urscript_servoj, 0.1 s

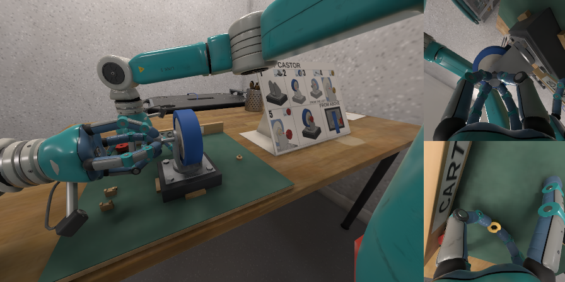R joints 77 33 -74 73 -99 81 87, 542 -140 12, 0 0 -100, -84 54 0, 17, tips 0 -16 110, 92 0 112, 0 14 110, -91 0 113. L joints 47 17 -53 85 -50 47 97, 371 -126 122, -30 -95 0, 0 0 -100, 17, tips 0 16 123, 15 0 123, 0 -15 124, -16 0 123. Torso joints 356. Base. Head -41 26. Camera 147 -61 227, 68 -60 -43, -66 -75 0
servoj([1.3384, 0.5821, -1.2968, 1.2687, -1.7206, 1.4168, 1.5187]) # right
rq_move(222) # right
set_thumb([0.000, -0.016, 0.110]) # right
set_index([0.092, 0.000, 0.112]) # right
set_middle([0.000, 0.014, 0.110]) # right
set_ring([-0.091, 0.000, 0.113]) # right
servoj([0.8203, 0.3042, -0.9204, 1.4776, -0.8742, 0.8266, 1.7010]) # left
rq_move(221) # left
set_thumb([0.000, 0.016, 0.123]) # left
set_index([0.015, 0.000, 0.123]) # left
set_middle([0.000, -0.015, 0.124]) # left
set_ring([-0.016, 0.000, 0.123]) # left
set_torso([0.356])
set_base([0.000, 0.000, 0.0000])
set_head([-0.7215, 0.4488])

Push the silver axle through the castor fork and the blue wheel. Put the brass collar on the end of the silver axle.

servoj([1.3515, 0.5951, -1.2892, 1.2848, -1.7097, 1.4328, 1.5235]) # right
rq_move(252) # right
set_thumb([0.000, -0.010, 0.107]) # right
set_index([0.087, 0.000, 0.116]) # right
set_middle([0.000, 0.005, 0.104]) # right
set_ring([-0.086, 0.000, 0.117]) # right
servoj([0.8262, 0.2931, -0.9282, 1.4692, -0.8661, 0.8171, 1.7249]) # left
rq_move(251) # left
set_thumb([0.000, 0.007, 0.119]) # left
set_index([0.004, 0.000, 0.117]) # left
set_middle([0.000, -0.001, 0.117]) # left
set_ring([-0.004, 0.000, 0.117]) # left
set_base([0.000, 0.000, -0.0001])
